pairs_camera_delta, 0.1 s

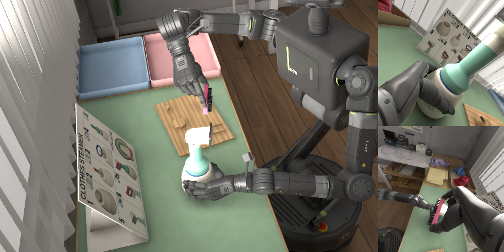R 47 -96 1318, 48 66 57, -8 68 -73, 56, tips 16 -1 125, 15 95 127, 6 45 62, -10 42 56, -22 41 51. L 31 166 1475, -64 -25 73, 73 -51 46, 96, tips 16 18 120, 22 -100 126, 5 -101 127, -12 -103 122, -28 -98 106. Base. Camera 1192, -9 -72 -68

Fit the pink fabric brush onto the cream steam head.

R: position x=+3 y=+22 z=-17 rotation rx=-0.2 ry=+0.6 rz=+1.1 grip=-15 thumb thumb_x=+0 thumb_y=+9 thumb_z=+1 index index_x=+0 index_y=-4 index_z=+1 middle middle_x=+0 middle_y=+0 middle_z=+0 ring ring_x=+0 ring_y=+0 ring_z=+1 little little_x=+0 little_y=+0 little_z=+0 | L: position x=+0 y=+1 z=+3 rotation rx=+0.3 ry=+0.4 rz=-0.4 grip=-8 thumb thumb_x=-2 thumb_y=-14 thumb_z=+3 index index_x=-2 index_y=+14 index_z=+3 middle middle_x=-1 middle_y=+9 middle_z=+0 ring ring_x=+0 ring_y=+6 ring_z=+1 little little_x=+0 little_y=-1 little_z=+0 | base forward=+0 left=+0 turn_left=+0.0
